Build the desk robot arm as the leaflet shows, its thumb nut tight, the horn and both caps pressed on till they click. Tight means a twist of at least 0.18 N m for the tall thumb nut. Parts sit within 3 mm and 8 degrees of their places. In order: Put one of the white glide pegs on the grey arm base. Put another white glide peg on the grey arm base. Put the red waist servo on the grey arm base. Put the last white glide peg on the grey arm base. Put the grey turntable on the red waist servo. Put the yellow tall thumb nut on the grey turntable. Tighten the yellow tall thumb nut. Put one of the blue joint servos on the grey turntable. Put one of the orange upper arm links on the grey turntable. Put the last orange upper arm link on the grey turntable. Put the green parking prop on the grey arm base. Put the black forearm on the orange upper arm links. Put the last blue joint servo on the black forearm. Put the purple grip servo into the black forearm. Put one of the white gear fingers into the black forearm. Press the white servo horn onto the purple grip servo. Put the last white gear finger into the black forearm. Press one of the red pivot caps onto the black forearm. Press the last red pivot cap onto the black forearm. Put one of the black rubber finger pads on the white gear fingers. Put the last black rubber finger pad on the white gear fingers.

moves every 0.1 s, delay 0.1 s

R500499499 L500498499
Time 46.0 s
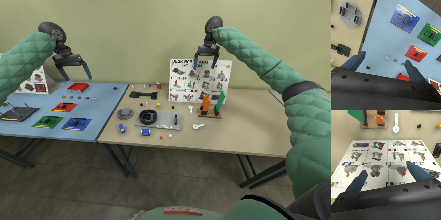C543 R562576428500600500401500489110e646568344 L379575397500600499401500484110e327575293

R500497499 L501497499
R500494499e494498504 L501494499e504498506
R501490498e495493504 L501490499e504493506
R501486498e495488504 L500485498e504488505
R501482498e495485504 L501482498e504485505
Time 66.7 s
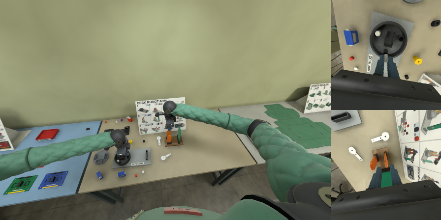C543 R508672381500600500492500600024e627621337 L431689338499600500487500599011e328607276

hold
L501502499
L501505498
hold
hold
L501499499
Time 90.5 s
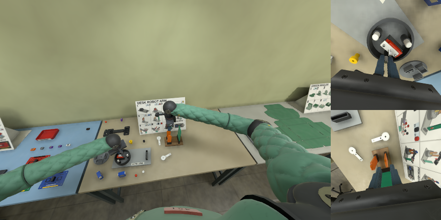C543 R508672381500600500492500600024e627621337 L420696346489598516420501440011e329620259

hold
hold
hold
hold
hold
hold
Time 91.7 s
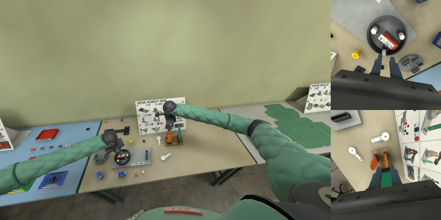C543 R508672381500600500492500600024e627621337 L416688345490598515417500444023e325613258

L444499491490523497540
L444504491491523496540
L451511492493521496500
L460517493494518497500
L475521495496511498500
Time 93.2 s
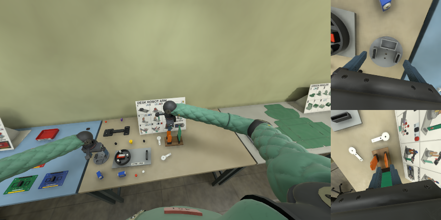C543 R509672381500600500492500600024e628620337 L382697340500600499401500489103e315596245

L501516499500500500491
L501509499
L501503499
hold
L501498499500500501460
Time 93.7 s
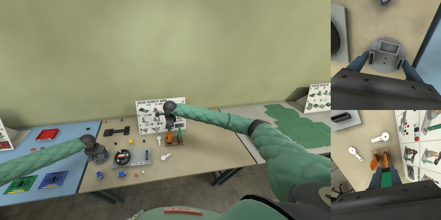C543 R509672381500600500492500600024e628620337 L382704340500600499401500489094e316600246

L501498499500500501460
L501498500500500500490
L501499499500500500490
L501498499500500500490
hold
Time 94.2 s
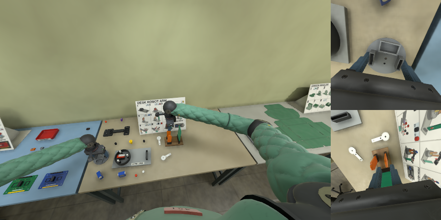C543 R509672381500600500492500600024e628620337 L382704340500600499401500489084e316600246

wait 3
L501491499
L502482499500502500500
L507471499500507500500
L514465498500514500500
L523464497500522500500
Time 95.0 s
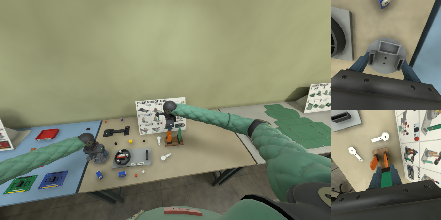C543 R509672381500600500492500600024e628620337 L383698340500600499400500493084e315597245

L529469498500529500500
L532475498500532500500e504500518
L533478498500534500500
L533482498500534500500
L533485497500534500500
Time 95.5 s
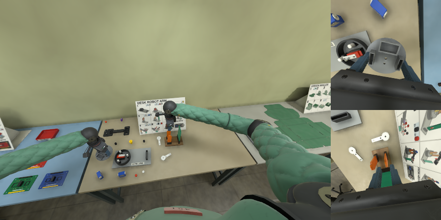C543 R509672381500600500492500600024e628621337 L396684339499600500409500541084e315595250

L532487497500533500500
L532488496500534501500
L533489496500533500500
L533491498500532500500e511507527
L530496497499529500500
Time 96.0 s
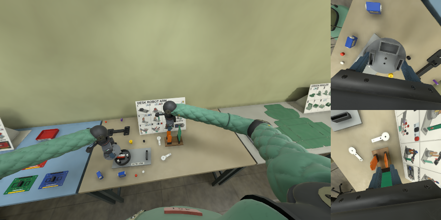C543 R509672381500600500492500600024e628621337 L411678338499600500449499586084e318598259

L526499498500526500500
L519506498500519500500
L512511498500512500500
L506510498
L502505499
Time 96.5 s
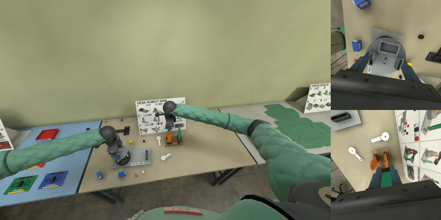C543 R508672381500600500492500600024e627621337 L421680337499600500486500599084e322601266

L501501499
hold
hold
hold
L502501500
L502503499
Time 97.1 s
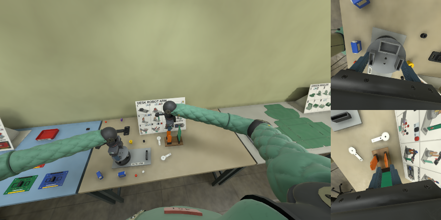C543 R508672381500600500492500600024e627621337 L422682337499600500487500599084e323602267

L501503499
hold
L501499499
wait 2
L501499499
L501502499501501501500
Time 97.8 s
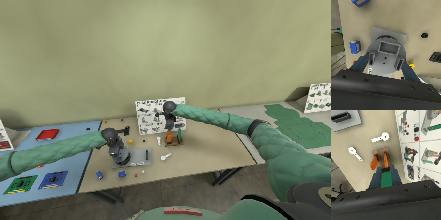C543 R508672381500600500492500600024e627621337 L422684337499600500487500599084e323603267

L501504499
L501504499500500500500
L501504499
L501504499
L501504499
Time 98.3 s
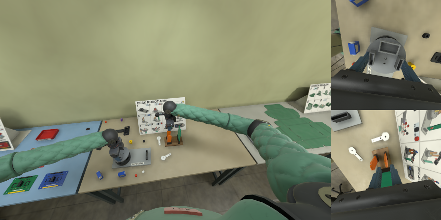C543 R508672381500600500492500600024e627621337 L422686337499600500488500599084e324604267

L501504499
L501504499
L501504499
L501504499
L501503498
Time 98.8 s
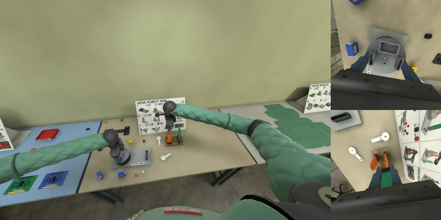C543 R508672381500600500492500600024e627621337 L422689337499600500488500599084e324605267

L501502498
hold
hold
L501500499500500500514
L501499499500500500511
hold
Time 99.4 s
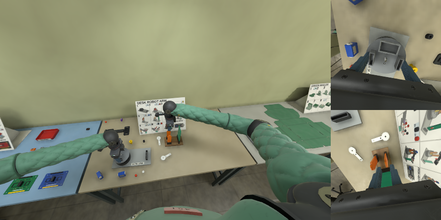C543 R508672381500600500492500600024e627621337 L422690337499600501488499599084e324606267

hold
hold
hold
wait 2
L501492499
L501483500
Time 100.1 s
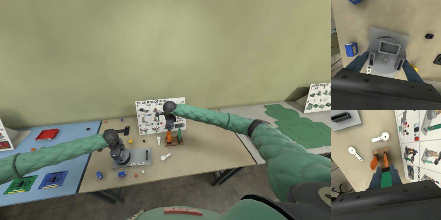C543 R508672381500600500492500600024e627621337 L422690337499600500488499599095e324606267

L502472505500498500500
L504468512500494501460
L508480530500486501460e511502526
L512498546500479500460e521513536
L515508557500475500461
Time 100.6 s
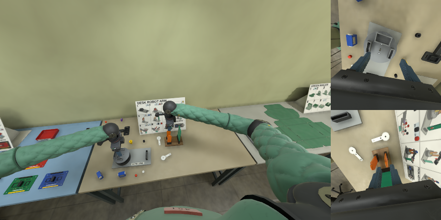C543 R508672381500600500492500600024e627621338 L424680346498600500475499597072e325603271

L516512556500474500500
L514517545500478500500
L510522531500484500500
L505524516501491500500
L502521505501496500500
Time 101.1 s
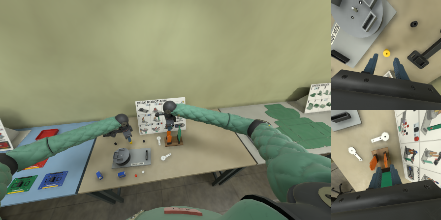C543 R508672380500600500492500600024e627620336 L431689368499600498441501581044e337613285

L500514499
L499507498
hold
hold
hold
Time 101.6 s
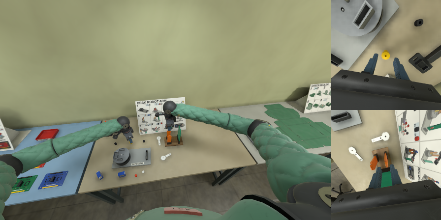C543 R508672381500600500492500600024e627621337 L430694369499600499440500580044e340617286

hold
L502506499
L502513499
L501515498
L499511499501500500491
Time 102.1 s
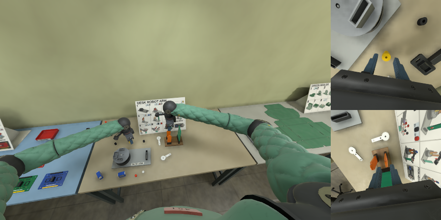C543 R508672381500600500492500600024e627620337 L431698369499600499440500580044e340618286

L500507499
hold
hold
L500499499500500500465
L500499499
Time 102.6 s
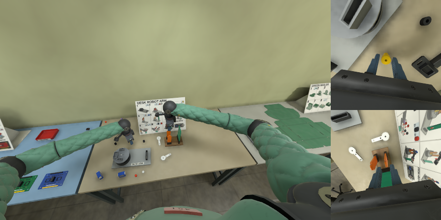C543 R508672381500600500492500600024e627621337 L431701369499600500440500580026e341620285

hold
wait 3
L501491498
L501483497e499493506
L500472497500499500500
L499465495500496500500
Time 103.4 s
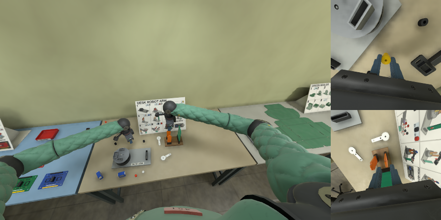C543 R508672381500600500492500600024e627620337 L431697368499600500440500580024e340618285

L499458487500491500500
L497455477500485500500
L492460467499478500500
L490468459499472500500
L489478455499468500500
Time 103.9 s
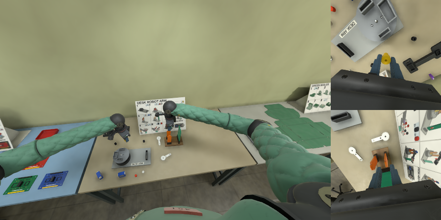C543 R508672381500600500492500600024e627620337 L428677358499600500421500562024e333611280

L490488456499469500500e485494472
L491497458499472500500
L492504465500477500500
L496511477500485500500
L498514488500492500500
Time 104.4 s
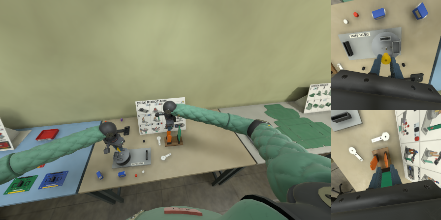C543 R508672381500600500492500600024e627621337 L424674339500600499402500519024e325608264

L500512496
L500506499
L501501499
L501499499
hold
hold
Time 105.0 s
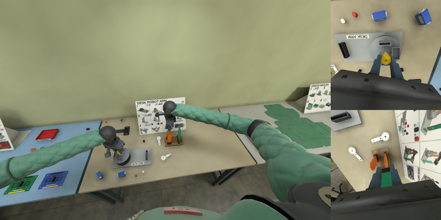C543 R508672381500600500492500600024e627621337 L424679337500600499401500514024e324610261

hold
L502501500
L503503501
L502504500
L501503500
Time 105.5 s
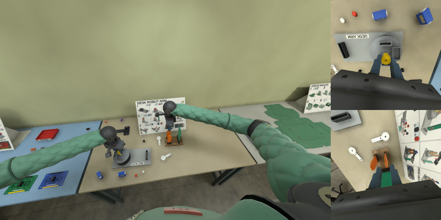C543 R508672381500600500492500600024e627621337 L424680337500600499401500514024e325611261

L501504499
L502504499
L502505499
L501504499
L501504499
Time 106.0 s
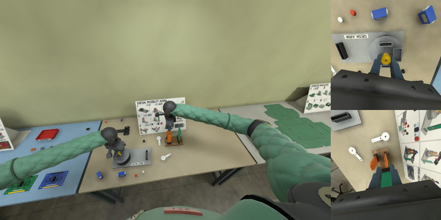C543 R508672381500600500492500600024e627621337 L424683337500600499401500515024e325612261

L501502499
hold
hold
L501499499500522501500
L502499499500545500500
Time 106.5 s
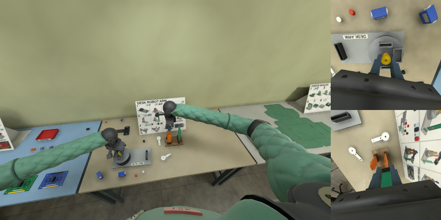C543 R508672381500600500492500600024e627621337 L424684337500600499401500516024e325612261

L502499499499556500500e498487515
L502499499499557500500
L502499499499558500500
L501499498500558500500
L501499498500557500500
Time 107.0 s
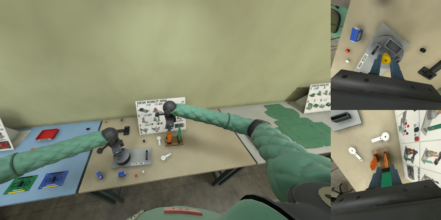C543 R508672381500600500492500600024e627621337 L423684337499600499460500592024e324606266

L501499498500557500500e500487513
L501499498499558500500
L501499499499557500500
L501499499500557500500
L501499499500557500500
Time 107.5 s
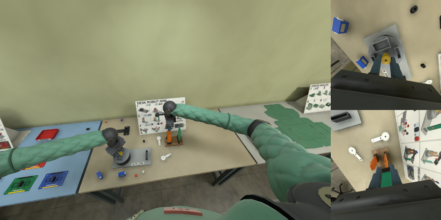C543 R508672381500600500492500600024e627621337 L422684338499600500557501582024e323599270

L501499499500557500500e501488513
L501499499500557500500
L501499499500557500500
L501499499500558500500
L501499499500558500500
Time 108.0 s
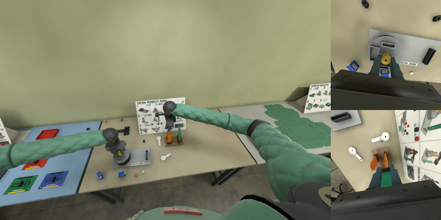C543 R508673381500600500492500600024e627621337 L422684339499600501600501496024e322593274

L501499499500554500500e502488513
L502499499500534500500
L502499499500514500500
hold
L501499499500500499500
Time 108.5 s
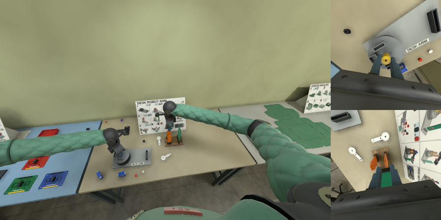C543 R508673381500600500492500600024e627621337 L423684340500600501579501438024e322589278

hold
hold
L502499499500500500514
L502499499500500500510
hold
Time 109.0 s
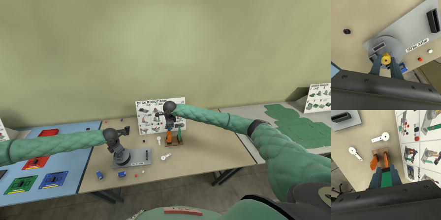C543 R508672381500600500492500600024e627621337 L423684340500600501579500438030e322589278

hold
L501498499500496500500
L501498499500477500500
L501499499500456500500
L501499499500443500500
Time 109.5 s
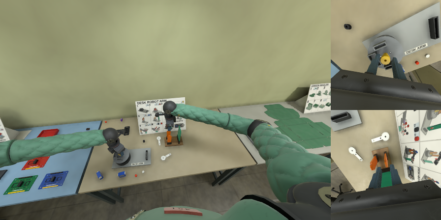C543 R508672381500600500492500600024e627621337 L423684340500600501590500455034e322589277

L500499499501440501500
L501499499501440501500
L502499499500441500500e503513497
L502498499500441500500
L501498500500441500500
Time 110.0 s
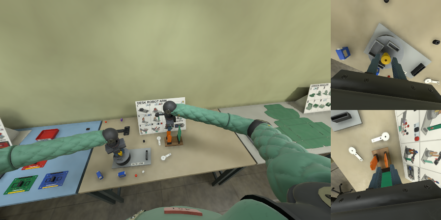C543 R508672381500600500492500600024e627621337 L422684339499600501584500555034e323596272

L501499499500440500500
L501499499500441501500
L501498499500441501500e504513497
L501498499501441501500
L501498499501440500500
